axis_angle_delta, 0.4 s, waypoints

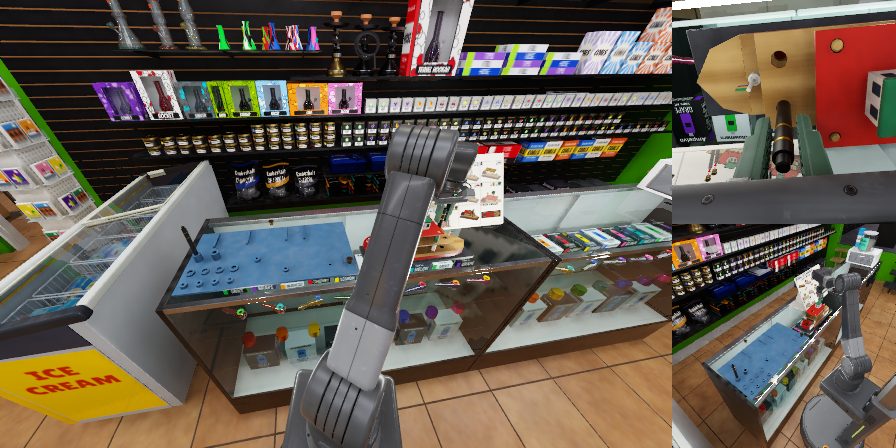R 593 -321 131, 0 0 -100, -22 97 0, 21. Head 4 36. Camera -81 4 579, 81 6 -59, 7 -100 0

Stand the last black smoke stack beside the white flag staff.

position: 0.0 0.0 0.0; rotation: -1.00 0.03 0.08 0.2; gripper: 2.1
head: 0.1 0.0
